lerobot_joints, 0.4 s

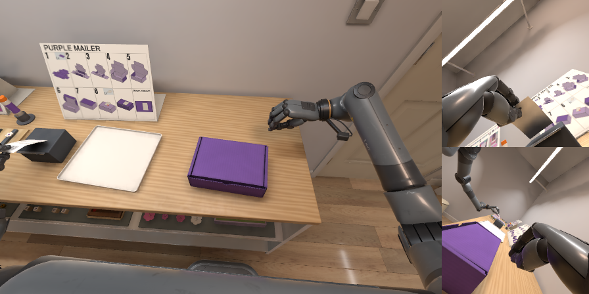R joints 23 39 -10 94 110 -77 -65, 553 -134 973, 4 57 -82, 6 82 57, 0, tips 16 47 121, 24 52 124, 6 50 124, -13 51 121. L joints -17 46 17 53 8 65 46, 407 694 960, 96 0 -27, -27 0 -96, 0, tips 17 -41 123, 24 -53 124, 6 -53 125, -13 -50 120. Torso joints 688. Base. Camera 123 6 1433, 59 5 -81, 8 -100 0
{"right_j1.pos": 23.2, "right_j2.pos": 39.3, "right_j3.pos": -9.5, "right_j4.pos": 93.9, "right_j5.pos": 109.6, "right_j6.pos": -76.6, "right_j7.pos": -65.2, "right_grip.pos": 0, "right_thumb_x.pos": 15.7, "right_thumb_y.pos": 46.8, "right_thumb_z.pos": 121.3, "right_index_x.pos": 24.0, "right_index_y.pos": 52.5, "right_index_z.pos": 124.3, "right_middle_x.pos": 5.6, "right_middle_y.pos": 50.0, "right_middle_z.pos": 124.0, "right_ring_x.pos": -13.0, "right_ring_y.pos": 51.3, "right_ring_z.pos": 120.9, "left_j1.pos": -16.6, "left_j2.pos": 45.6, "left_j3.pos": 17.0, "left_j4.pos": 53.5, "left_j5.pos": 8.0, "left_j6.pos": 65.3, "left_j7.pos": 45.8, "left_grip.pos": 0, "left_thumb_x.pos": 17.0, "left_thumb_y.pos": -41.0, "left_thumb_z.pos": 123.1, "left_index_x.pos": 24.1, "left_index_y.pos": -53.3, "left_index_z.pos": 124.2, "left_middle_x.pos": 5.6, "left_middle_y.pos": -52.6, "left_middle_z.pos": 124.9, "left_ring_x.pos": -12.8, "left_ring_y.pos": -49.6, "left_ring_z.pos": 120.3, "t1.pos": 687.8, "forward.pos": 0.0, "left.pos": 0.0, "turn_left.pos": 0.0}

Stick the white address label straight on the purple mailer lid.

{"right_j1.pos": 22.2, "right_j2.pos": 37.3, "right_j3.pos": -11.1, "right_j4.pos": 89.9, "right_j5.pos": 108.5, "right_j6.pos": -76.4, "right_j7.pos": -70.1, "right_grip.pos": 0, "right_thumb_x.pos": 22.8, "right_thumb_y.pos": 78.0, "right_thumb_z.pos": 101.9, "right_index_x.pos": 22.0, "right_index_y.pos": 31.5, "right_index_z.pos": 113.3, "right_middle_x.pos": 5.6, "right_middle_y.pos": 40.1, "right_middle_z.pos": 118.3, "right_ring_x.pos": -13.4, "right_ring_y.pos": 51.2, "right_ring_z.pos": 120.9, "left_j1.pos": -15.9, "left_j2.pos": 45.5, "left_j3.pos": 16.6, "left_j4.pos": 52.3, "left_j5.pos": 7.9, "left_j6.pos": 66.0, "left_j7.pos": 45.7, "left_grip.pos": 0, "left_thumb_x.pos": 18.9, "left_thumb_y.pos": -54.5, "left_thumb_z.pos": 118.0, "left_index_x.pos": 23.1, "left_index_y.pos": -47.0, "left_index_z.pos": 121.7, "left_middle_x.pos": 5.6, "left_middle_y.pos": -46.4, "left_middle_z.pos": 121.9, "left_ring_x.pos": -13.0, "left_ring_y.pos": -50.0, "left_ring_z.pos": 120.4, "t1.pos": 725.3, "forward.pos": -0.1, "left.pos": 0.0, "turn_left.pos": 0.0}
